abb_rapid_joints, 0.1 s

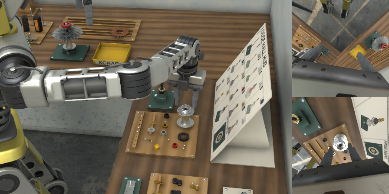R joints 96 28 -106 70 -81 80 -9, 550 -175 93, 0 0 -100, 76 -65 0, 46. L joints 131 39 -94 114 128 -97 76, 319 121 324, 0 0 -100, 0 100 0, 110. Torso joints 433. Base. Camera 1 -1300 1046, 28 75 -60, 93 -36 -3
T_ROB_R: MoveAbsJ [95.6,27.8,-105.6,69.6,-80.6,79.7,-9.0], vmax, fine, tool0;
T_ROB_R: g_MoveTo 46.0;
T_ROB_L: MoveAbsJ [130.8,39.0,-94.3,114.1,127.7,-96.6,76.1], vmax, fine, tool0;
T_ROB_L: g_MoveTo 110.0;
Set_torso [433.2];
Set_base [0.0,0.0,0.0];

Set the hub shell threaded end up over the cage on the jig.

T_ROB_R: MoveAbsJ [95.0,27.7,-105.7,69.5,-80.9,79.1,-9.1], vmax, fine, tool0;
